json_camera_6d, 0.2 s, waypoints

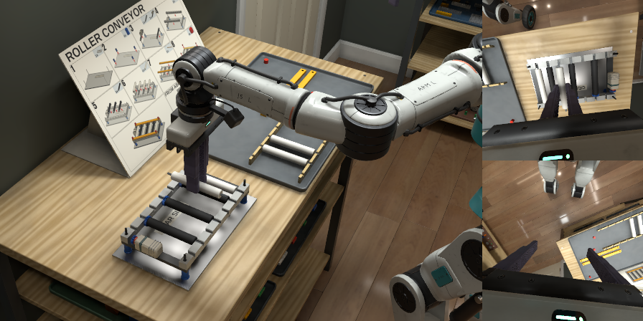R 418 -397 1477, -4 76 64, -86 30 -41, 128. L -87 42 1207, -4 76 65, -47 56 -69, 17. Base. Camera 1732, 4 -76 -64
{"right": {"position": [0.418, -0.397, 1.477], "rotation": [0.505, 0.572, -0.646, -0.862, 0.297, -0.411], "gripper": 0.128}, "left": {"position": [-0.087, 0.042, 1.207], "rotation": [0.884, 0.330, -0.333, -0.467, 0.557, -0.687], "gripper": 0.017}, "base": [0.000, 0.000, 0.000]}

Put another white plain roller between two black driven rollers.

{"right": {"position": [0.418, -0.397, 1.477], "rotation": [0.505, 0.572, -0.646, -0.862, 0.298, -0.411], "gripper": 0.128}, "left": {"position": [-0.087, 0.047, 1.211], "rotation": [0.884, 0.330, -0.332, -0.466, 0.558, -0.686], "gripper": 0.000}, "base": [0.000, 0.000, 0.000]}
